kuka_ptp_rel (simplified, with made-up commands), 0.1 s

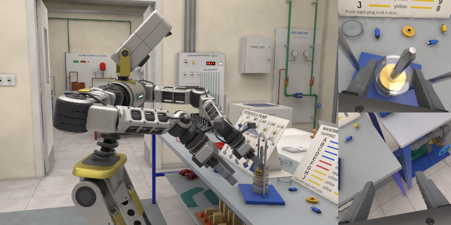R joints 73 91 -83 128 48 -48 -126, 453 -360 187, 72 1 -69, 1 -100 0, 65. L joints 88 0 -109 74 -136 68 95, 593 -44 124, 72 4 -70, 6 -100 0, 57. Torso joints 405. Base. Camera 382 -1194 476, -12 98 -13, 99 13 1

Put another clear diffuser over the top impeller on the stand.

L: PTP_REL {A1 -0.32, A2 -0.06, A3 -0.16, A4 -0.23, A5 -0.27, A6 -0.22, A7 0.13}
L: GRIP(48.7)
